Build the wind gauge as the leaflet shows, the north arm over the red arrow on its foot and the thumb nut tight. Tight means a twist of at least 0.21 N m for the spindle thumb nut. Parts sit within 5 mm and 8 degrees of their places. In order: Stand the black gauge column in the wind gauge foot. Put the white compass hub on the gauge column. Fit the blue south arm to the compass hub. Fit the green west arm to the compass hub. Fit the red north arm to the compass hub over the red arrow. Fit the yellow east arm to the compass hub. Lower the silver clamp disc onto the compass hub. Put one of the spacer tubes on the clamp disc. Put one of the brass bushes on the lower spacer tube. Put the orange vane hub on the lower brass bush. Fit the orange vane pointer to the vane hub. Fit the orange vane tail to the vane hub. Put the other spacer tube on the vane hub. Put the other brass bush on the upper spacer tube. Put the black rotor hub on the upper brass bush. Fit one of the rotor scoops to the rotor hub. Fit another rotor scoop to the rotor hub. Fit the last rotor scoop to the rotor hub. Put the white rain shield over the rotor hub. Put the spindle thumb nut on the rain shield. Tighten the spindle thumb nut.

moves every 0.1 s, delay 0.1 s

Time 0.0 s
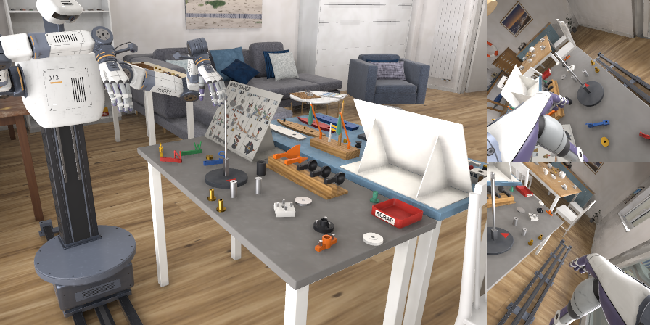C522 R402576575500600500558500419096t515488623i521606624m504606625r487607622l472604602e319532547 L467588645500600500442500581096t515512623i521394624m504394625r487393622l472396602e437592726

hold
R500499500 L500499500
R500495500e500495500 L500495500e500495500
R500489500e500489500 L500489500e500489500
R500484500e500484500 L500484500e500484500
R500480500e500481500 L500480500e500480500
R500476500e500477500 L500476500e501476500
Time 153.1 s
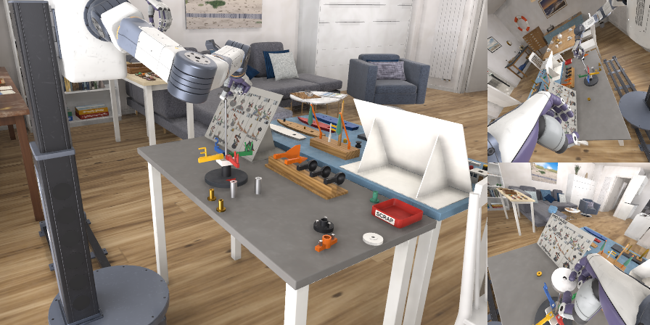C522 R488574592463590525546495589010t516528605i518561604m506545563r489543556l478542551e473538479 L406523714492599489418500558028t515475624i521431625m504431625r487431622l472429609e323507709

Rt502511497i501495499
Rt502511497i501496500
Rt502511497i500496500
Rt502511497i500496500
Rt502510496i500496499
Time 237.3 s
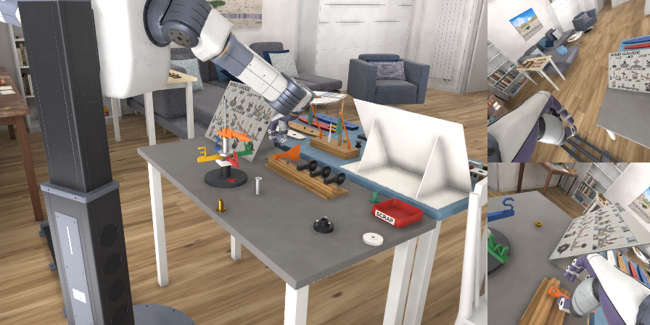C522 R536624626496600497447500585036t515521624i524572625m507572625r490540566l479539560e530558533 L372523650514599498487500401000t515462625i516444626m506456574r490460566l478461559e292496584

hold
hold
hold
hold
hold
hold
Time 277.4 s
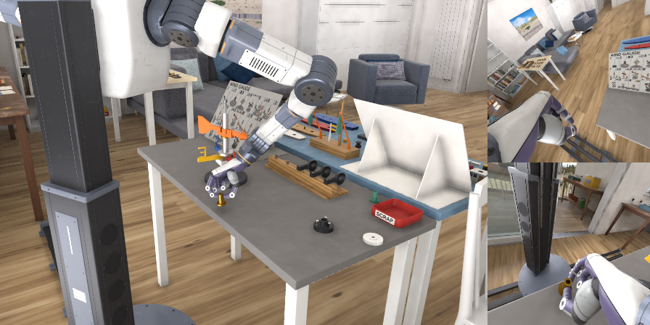C522 R485641534492593463402501521003t518533606i519558609m507543564r490541557l478541552e547544501 L371523650514599498487500401000t515462625i516444626m506456574r490460566l478461559e292495584

R500495500
hold
Rm500501500r499501499
hold
R500493502
R500480505500501500500e505488498
R500466512500503500500e507482497
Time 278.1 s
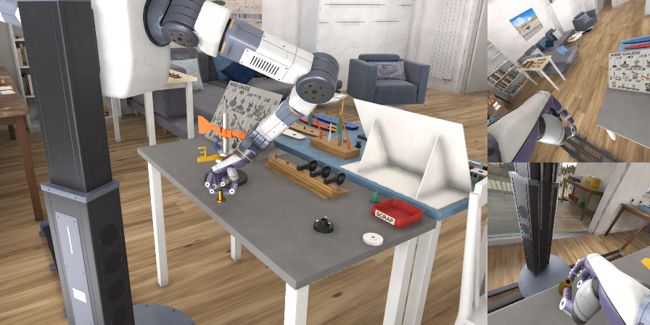C522 R485639534492593463402500521004t518533606i519558609m507545563r490542556l478542551e548542499 L371523650514599498487500401000t515462625i516444626m506456574r490460566l478461559e292495584

R501457521500505500500e507480498
R501454527500507500500e506481499
R501452529500507500500e506481500
R501452528499507500500e505483501
R503453528499507500500e505482502
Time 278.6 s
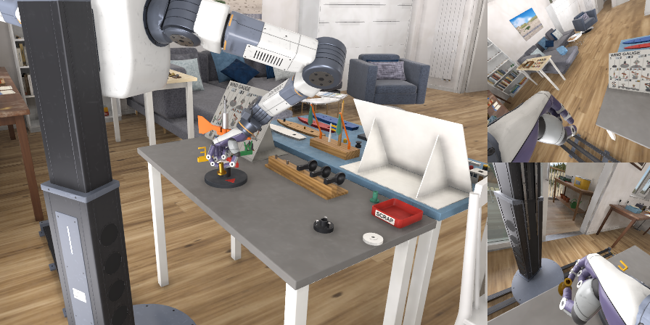C522 R485618544489593465405501530004t518533606i519558609m507545563r490542556l478542551e551532498 L371523650514599498487500401000t515462625i516444626m506456574r490460566l478461559e292495584

R502453529500507501500
R500451530500507500500
R499451528500507500500
R499451528500508500500
R499452528500508500500
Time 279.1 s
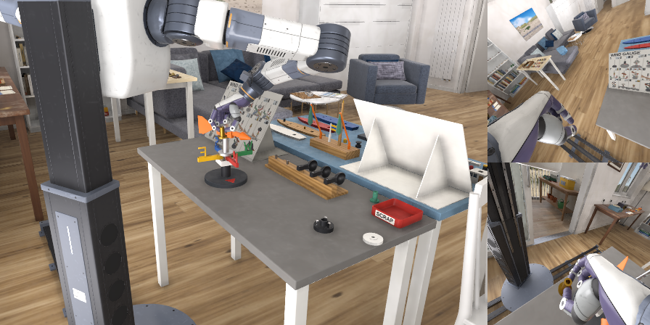C522 R485593559485593466409501542004t518533606i519558609m507545563r490542556l478542551e553524500 L371523650514599498487500401000t515462625i516444626m506456574r490460566l478461559e292495584

R499452529499507501500e502484514
R500453529500507501500e501482516
R501452529500507500500
R501459533500508500500
R501469542500510502500
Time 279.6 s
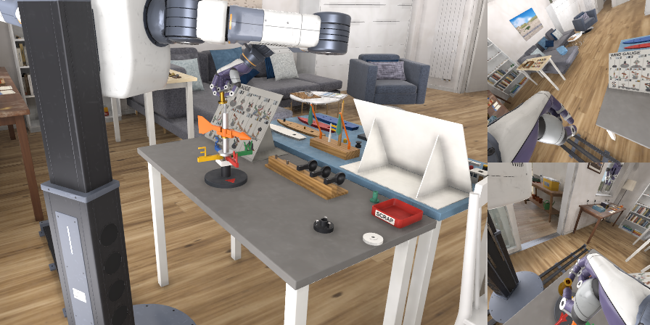C522 R485568574480593468415500553004t518533606i519558609m507545563r490542556l478542551e554516507 L371523650514599498487500401000t515462625i516444626m506456574r490460566l478461559e292495584

R501486545501511503500
R502504542501510502500
R502517530501507501500
R501521515501504501500e498507507
R501517503
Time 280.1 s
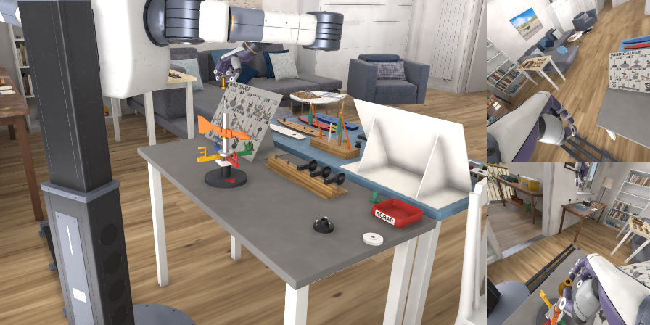C522 R485563594473592473425498566004t518533606i519558609m507545563r490542556l478542551e552516519 L371523650514599498487500401000t515462625i516444626m506456574r490460566l478461559e292495584

R500508498
Rt501506497i502490494r500501500
hold
hold
hold
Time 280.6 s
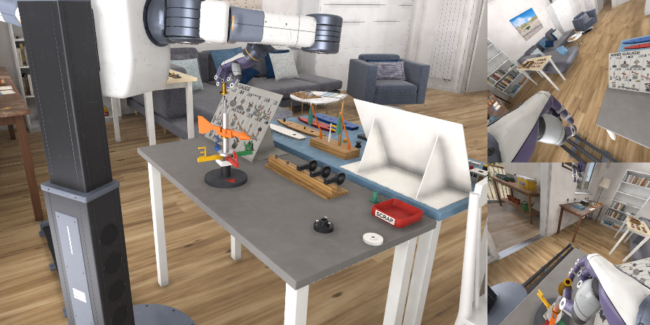C522 R485567595472592474426497567004t518533607i520558609m507545563r490543556l478542551e552517519 L371523650514599498487500401000t515462625i516444626m506456574r490460566l478461559e292495584

hold
hold
R502500501499500500500
R504500502498500499500
hold
hold
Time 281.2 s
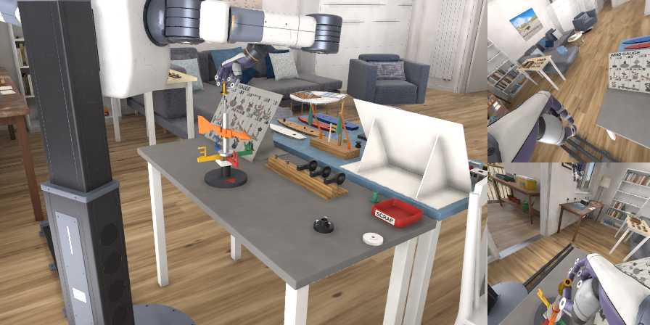C522 R486567595472592473426498567004t518533607i520558609m507545563r490543556l478542551e552517520 L371523650514599498487500401000t515462625i516444626m506456574r490460566l478461559e292495584

hold
hold
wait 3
R500502500
R500504500499500500500
R500504500
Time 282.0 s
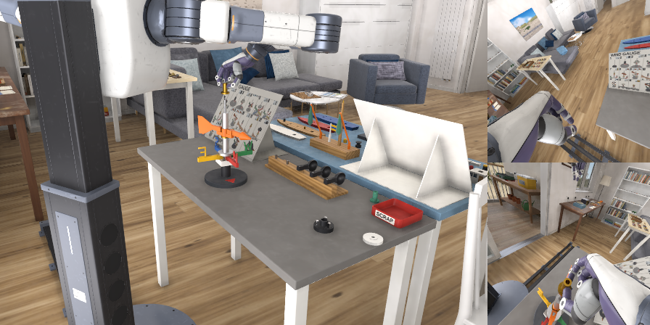C522 R486568595473592472426499567004t518533607i520558609m507545563r490543556l478542551e552517520 L371523650514599498487500401000t515462625i516444626m506456574r490460566l478461559e292495584

R500503500
R500503500
R500504500
R500506500
R500508500
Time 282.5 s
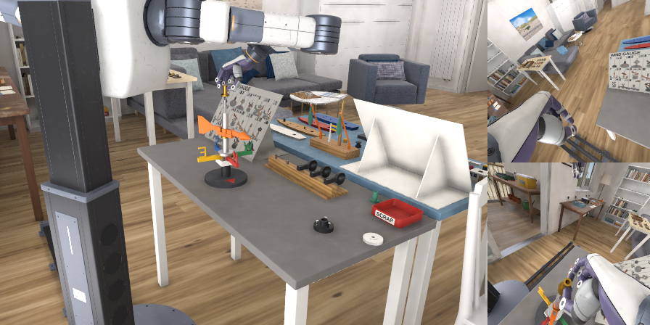C522 R486569595473592471426499567004t518533607i520558609m507545563r490543556l478542551e551518520 L371523650514599498487500401000t515462625i516444626m506456574r490460566l478461559e292495584

hold
hold
R500500499
hold
hold
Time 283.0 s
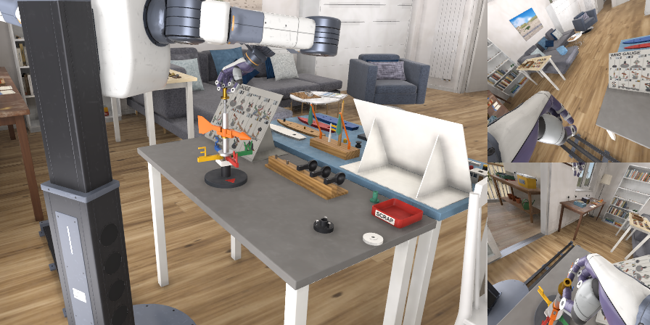C522 R486572595473592471426499567004t518533607i520558609m507545563r490543556l478542551e551519520 L371523650514599498487500401000t515462625i516444626m506456574r490460566l478461559e292495584

hold
R501510500
R501520501
R501527500
R501527499e498509502
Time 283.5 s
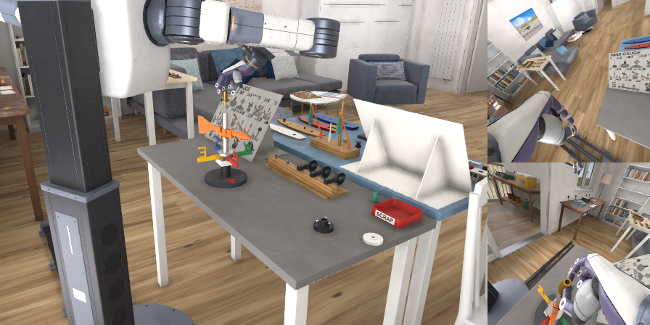C522 R486575595473592471426499567004t518533607i520558609m507545563r490543556l478542551e551521521 L371523650514599498487500401000t515462625i516444626m506456574r490460566l478461559e292495584

R501522499
R501516499
R501508499
hold
hold
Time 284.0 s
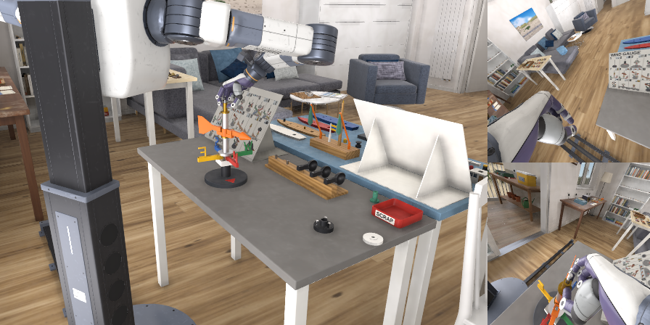C522 R486585595473592471426499567004t518533607i520558608m507545563r490543556l478542551e550524521 L371523650514599498487500401000t515462625i516444626m506456574r490460566l478461559e292495584

R501502499t501503499i500495497
Rt499500500i500499500
Rt500498500i500502500
Rt500495501i500504500
Rt499490501i499512500m500499503r500499502l500499501
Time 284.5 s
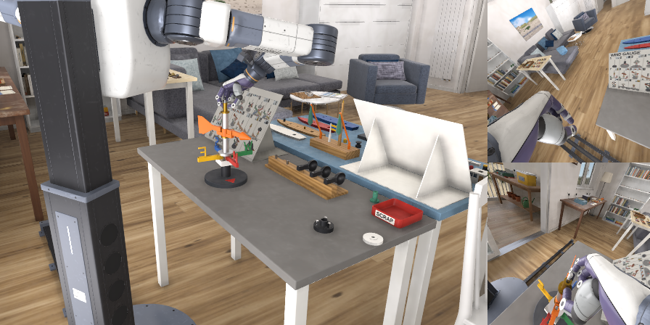C522 R486585595473592471426499567006t518532606i520560609m507545563r490543556l478542551e550524521 L371523650514599498487500401000t515462625i516444626m506456574r490460566l478461559e292495584

Rt499493501i498512499m500499507r500500504l500500503
Rt499496499i498507499m500498507r500499503l500499504
Ri499501499m500499507r500498506l501497504
R500493501t500500499i499498500l501498505
R502483502m500501503r500501503
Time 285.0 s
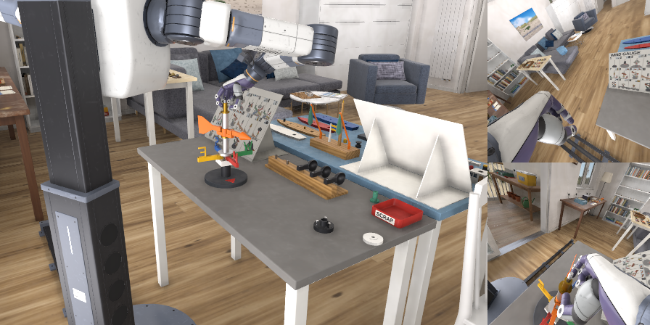C522 R486585595473592471426499567018t517524606i518571607m507543572r490541562l478539556e550524521 L371523650514599498487500401000t515462625i516444626m506456574r490460566l478461559e292495584

R508477509r500500502
R517480519r500500502l500500501
R520486524
R518492522e496496515
R512496514l501500501e498496508
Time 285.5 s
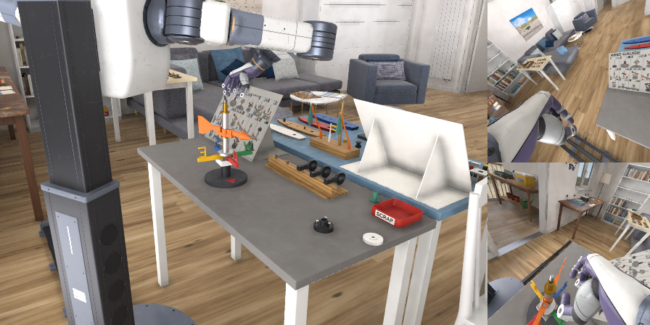C522 R493576602473592471426499567018t517524606i517569608m507544574r490541565l478539559e550522524 L371523650514599498487500401000t515462625i516444626m506456574r490460566l478461559e292495584

hold
hold
hold
hold
R500500501
